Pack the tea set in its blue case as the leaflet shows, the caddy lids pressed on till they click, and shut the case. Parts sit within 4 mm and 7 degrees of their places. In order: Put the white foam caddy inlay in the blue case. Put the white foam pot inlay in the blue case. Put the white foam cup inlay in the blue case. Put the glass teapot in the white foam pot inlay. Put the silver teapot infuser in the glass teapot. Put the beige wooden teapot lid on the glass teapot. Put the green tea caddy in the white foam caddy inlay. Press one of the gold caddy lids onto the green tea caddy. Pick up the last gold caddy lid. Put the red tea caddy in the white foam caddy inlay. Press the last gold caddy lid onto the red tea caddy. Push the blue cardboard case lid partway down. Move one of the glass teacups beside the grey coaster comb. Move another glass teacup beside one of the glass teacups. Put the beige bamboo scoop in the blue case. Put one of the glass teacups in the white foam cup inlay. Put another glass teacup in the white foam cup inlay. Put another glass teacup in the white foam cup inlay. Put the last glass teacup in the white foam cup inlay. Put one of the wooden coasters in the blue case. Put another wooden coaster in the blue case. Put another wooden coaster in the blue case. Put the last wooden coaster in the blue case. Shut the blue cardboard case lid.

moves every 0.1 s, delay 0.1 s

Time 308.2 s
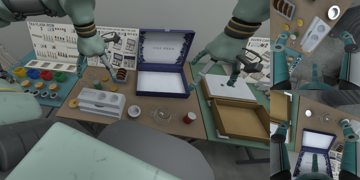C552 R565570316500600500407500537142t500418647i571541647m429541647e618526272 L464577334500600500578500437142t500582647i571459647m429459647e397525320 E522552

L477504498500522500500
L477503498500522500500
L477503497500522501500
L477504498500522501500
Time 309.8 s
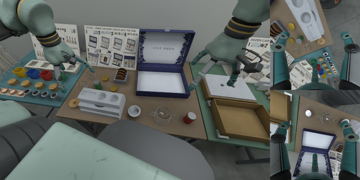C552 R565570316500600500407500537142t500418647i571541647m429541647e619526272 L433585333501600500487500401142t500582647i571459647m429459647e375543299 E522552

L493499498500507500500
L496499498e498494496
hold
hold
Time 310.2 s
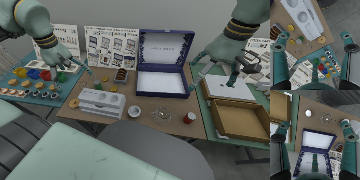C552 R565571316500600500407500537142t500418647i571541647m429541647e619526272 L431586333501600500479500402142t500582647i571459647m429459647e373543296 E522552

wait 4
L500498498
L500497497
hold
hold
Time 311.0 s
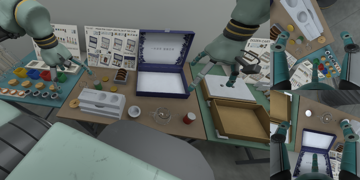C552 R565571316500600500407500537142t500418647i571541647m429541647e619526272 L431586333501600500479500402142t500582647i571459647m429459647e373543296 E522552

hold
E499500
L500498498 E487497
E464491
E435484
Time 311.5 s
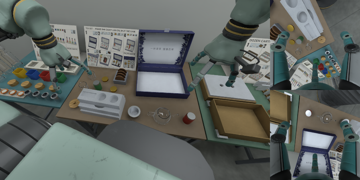C552 R564571317500600500407500536142t500418647i571541647m429541647e618526274 L430586332501600500480500402142t500582647i571459647m429459647e372543294 E521552

E404476
E378470
E356464
E342461
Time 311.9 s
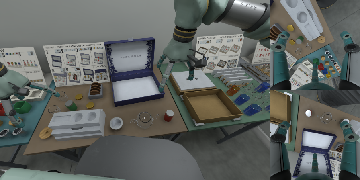C547 R530573332500600500400500502142t500418647i571541647m429541647e596528310 L399587299501600500515500401142t500582647i571459647m429459647e358545244 E501547

E335459
E337460
E346462
E363466
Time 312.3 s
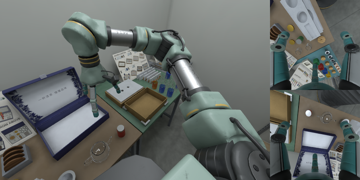C537 R458577325500600500422500438142t500418647i571541647m429541647e522532350 L378591216500600500575500434142t500582647i571459647m429459647e381549147 E461537

E386471
E415479
E447487
hold
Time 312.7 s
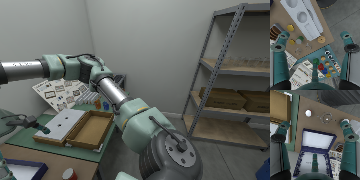C529 R414580288500600500464500407142t500418647i571541647m429541647e457535342 L401594153500600501598500481142t500582647i571459647m429459647e438552096 E431530

hold
hold
hold
hold
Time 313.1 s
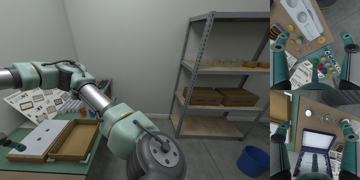C528 R409580280500600500473500404142t500418647i571541647m429541647e447536338 L408595144500600501600500490142t500582647i571459647m429459647e451552091 E425529

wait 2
E507500
E522500
E544500
E567500
E591500
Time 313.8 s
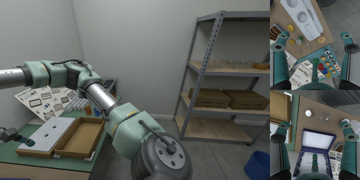C528 R413580287500600500466500406142t500418647i571541647m429541647e455536342 L402595152500600501598500483142t500582647i571459647m429459647e441552095 E430529

E613500
E632500
E649500
E663500
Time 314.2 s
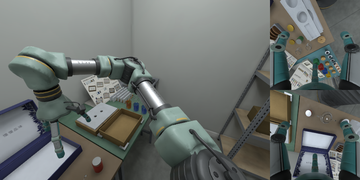C528 R448580319500600500429500430142t500418647i571541647m429541647e509536350 L380595202500600500581500442142t500582647i571459647m429459647e390552134 E455529

E674500
E681500
E684500
E683500
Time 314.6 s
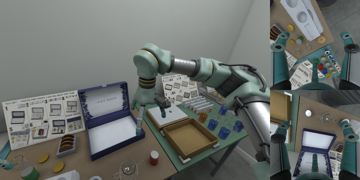C528 R513580333500600500401500485142t500418647i571541647m429541647e581536322 L389595279501600500532500405142t500582647i571459647m429459647e357552218 E491529

E678500
E669500
E658500
E643500
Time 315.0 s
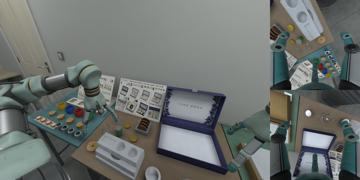C528 R591580286500600500425500567142t500418647i571541647m429541647e626536227 L470595347501600500447500415142t500582647i571459647m429459647e403552332 E542529

L500498498501500500500 E625500
E604500
E581500
E556500
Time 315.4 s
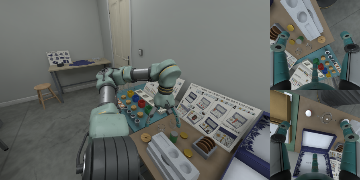C528 R609580228500600500474500596142t500418647i571541647m429541647e606536159 L541595345500600500410500457142t500582647i571459647m429459647e476552369 E575529

hold
hold
hold
hold
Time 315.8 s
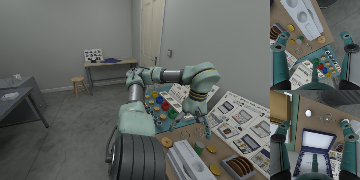C528 R608580208500600500493500600142t500418647i571541647m429541647e592536140 L562595335501600500403500475142t500582647i571459647m429459647e504552371 E586529

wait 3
E498501
E483507
E455517
E421529
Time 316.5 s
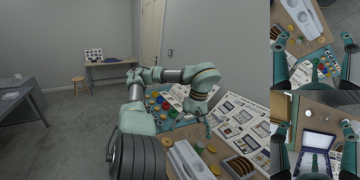C529 R608580209500600500491500600142t500418647i571541647m429541647e593535141 L561595336501600500403500474142t500582647i571459647m429459647e502552371 E585529

E390541
E367549
E356554
E358553
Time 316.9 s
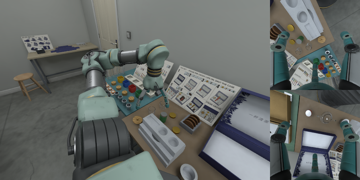C537 R606577253500600500453500588142t500418647i571541647m429541647e619532185 L513591351501600500421500438142t500582647i571459647m429459647e445548360 E562538

E372548
E398538
E432525
hold
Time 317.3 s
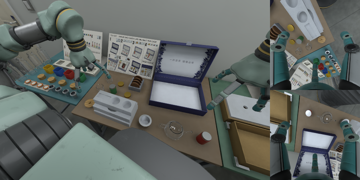C550 R576572307500600500413500549142t500418647i571541647m429541647e623527257 L444586340500600500467500406142t500582647i571459647m429459647e382544311 E529550

hold
hold
hold
L500499498
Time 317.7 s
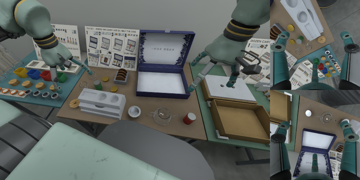C552 R565571316500600500407500537142t500418647i571541647m429541647e619526272 L431585332500600500479500402142t500582647i571459647m429459647e373543296 E522552

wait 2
L504503499
L512510500
L522520501e511485515
L531528502e516485523
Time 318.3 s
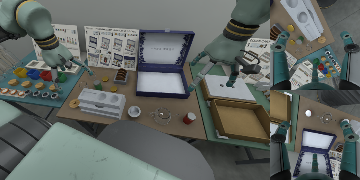C552 R565571316500600500407500537142t500418647i571541647m429541647e619526273 L432587333500600500479500402142t500582647i571459647m429459647e373542296 E522552

L537534503e521490530
L540537504e525496535
L539537503
L536533502500501499500
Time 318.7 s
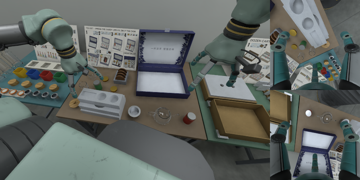C552 R565570316500600500407500537142t500418647i571541647m429541647e619526272 L443597334499600500479500402142t500582647i571459647m429459647e379537305 E522552

L530527502
L523520501
L515512501
hold
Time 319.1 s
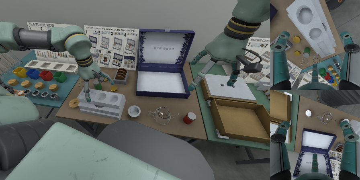C552 R565570316500600500407500537142t500418647i571541647m429541647e618526272 L453607335499600500479500402142t500582647i571459647m429459647e388535315 E522552

L503501499
hold
hold
hold
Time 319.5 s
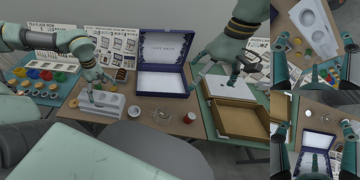C552 R565570316500600500407500537142t500418647i571541647m429541647e618526272 L455609335500600500479500402142t500582647i571459647m429459647e389535316 E522552

L500510498t500495500i496503500m504503500
L500522498500499500500t500493502i491505503m509505503e501515505
L500532497t500498500i498501500m502501500
L500534497t500494502i492504503m508504503
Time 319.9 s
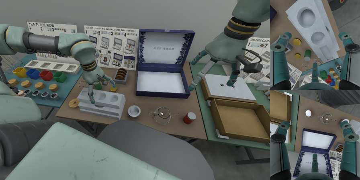C552 R565570316500600500407500537142t500418647i571541647m429541647e618526272 L455613335500600500479500402136t500577648i566462648m434462648e389537317 E522552

L500529497t500485503i480512504m520512504
L501522497t500499500i498501500m502501500
L501512498t500494501i491505501m509505501
L501505498t500509497i513493496m487493496
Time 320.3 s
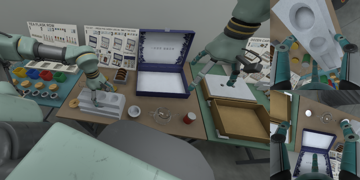C552 R565570316500600500407500537142t500418647i571541647m429541647e618526272 L455623334500600500479500402117t500570649i556468650m444468650e390542319 E522552

hold
hold
Lt500503499
hold
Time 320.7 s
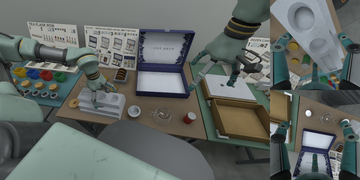C552 R565570316500600500407500537142t500418647i571541647m429541647e618526272 L455624334500600500479500402136t500576647i566462647m434462647e390543319 E522552

Lt500490499i497501499m503501499
Lt500492500
Lt500495500i496502500m504502500
Li496502500m504502500
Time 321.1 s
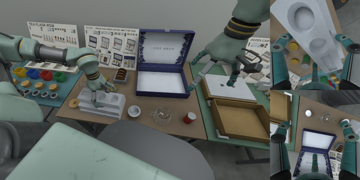C552 R565570316500600500407500537142t500418647i571541647m429541647e618526272 L455624334500600500479500402127t500569647i563464647m437464647e390543319 E522552

Li496503500m504503500
Lt500499500i496502500m504502500
Lt500498500i496502500m504502500
Lt500497500i496502500m504502500
Lt500497500i496503500m504503500
Lt500497500i496503500m504503500
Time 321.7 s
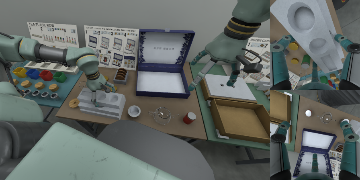C552 R565570316500600500407500537142t500418647i571541647m429541647e618526272 L455624334500600500479500402115t500567647i556467647m444467647e390543319 E522552

Lt500497500i496503500m504503500
Lt500497500i495502500m505502500
Lt500497500i495502500m505502500
Lt500496500i495502500m505502500
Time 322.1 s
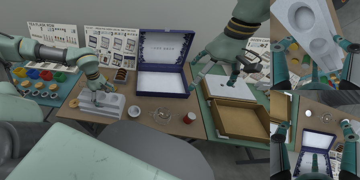C552 R565570316500600500407500537142t500418647i571541647m429541647e618526272 L455624334500600500479500402105t500563647i551470647m449470647e390543319 E522552

Lt500496500i496503500m504503500
Lt500496500i496503500m504503500
Lt500501500i500501500m504503500
Lm504503500
Li501500500m500501500
Lt500489500i491505500m507504500
Lt500482499i482510498m515509498
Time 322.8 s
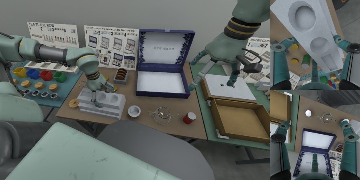C552 R565570316500600500407500537142t500418647i571541647m429541647e618526272 L455624334500600500479500402098t500563647i548472647m454473646e390543319 E522552

Lt500477498i477514496m522514496
Li483514497m517515497
Lt500478499i492514498m509515498
L500492499t500480499i493512498m508512498
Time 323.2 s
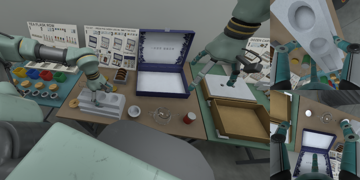C552 R565570316500600500407500537142t500418647i571541647m429541647e618526272 L455624334500600500479500402079t500560646i532474645m468474645e390543319 E522552

L500481499m507512498
L500471499
L500465499
L501466498i494513498m506513498
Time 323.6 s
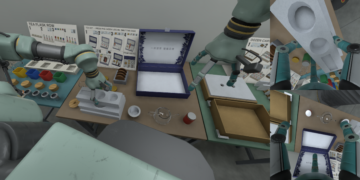C552 R565570316500600500407500537142t500418647i571541647m429541647e618526272 L455620334500600500479500402078t500559646i532474645m468474646e389542318 E522552

L501471498
L501480498
hold
L500495499
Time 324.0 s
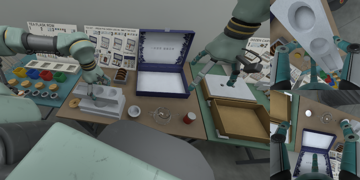C552 R565570316500600500407500537142t500418647i571541647m429541647e618526272 L455610334500600500479500402078t500560646i532474645m468474646e388538316 E522552

Li495514498m506514498
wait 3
Li495514498m505515498
L501499499
hold
hold
B503497500
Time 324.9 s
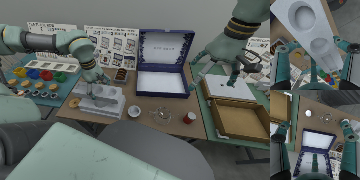C552 R565570316500600500407500537142t500418647i571541647m429541647e618526272 L455609335500600500479500402078t500560646i532475645m468475646e388538316 E522552

B510487500
Lt500479499i496515498m504516498 B520475500
B528465500
B533460500
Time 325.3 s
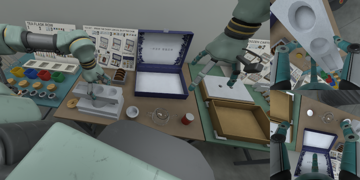C552 R567569317501600500407501537142t500418647i571541647m429541647e622526273 L457610335501600500479500402078t500560646i532475645m468475646e392538318 E522552

B532461499
B527467499
B518478500
hold
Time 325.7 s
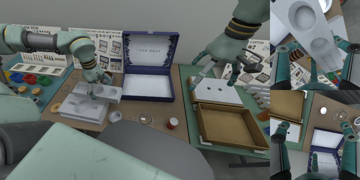C552 R565571316499600499407499538142t500418647i571541647m429541647e615526271 L454609334499600500479499402078t500561646i532476646m468476646e385538315 E522552

hold
hold
L500499500
hold
